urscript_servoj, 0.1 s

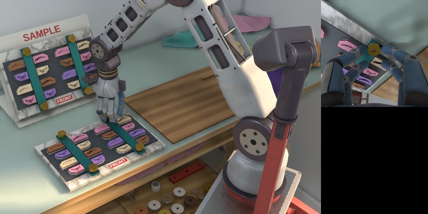R joints 8 34 109 -2 41 73, 798 -75 46, -7 -1 -100, 18 -98 0, 30, tips 18 -23 146, 18 23 147, -18 22 146, -18 -22 146. Torso joints 383. Base. Camera 94 1056 1051, 34 -73 -59, -89 -46 5
servoj([0.1375, 0.5902, 1.9045, -0.0319, 0.7133, 1.2755])
rq_move(194)
set_thumb([0.018, -0.023, 0.146])
set_index([0.018, 0.023, 0.147])
set_middle([-0.018, 0.022, 0.146])
set_ring([-0.018, -0.022, 0.146])
set_torso([0.383])
set_base([0.000, 0.000, 0.0000])

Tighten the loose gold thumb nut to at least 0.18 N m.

servoj([0.1369, 0.5895, 1.9036, -0.0782, 0.6973, 0.7953])
rq_move(195)
set_thumb([0.019, -0.024, 0.146])
set_base([0.000, 0.000, 0.0001])
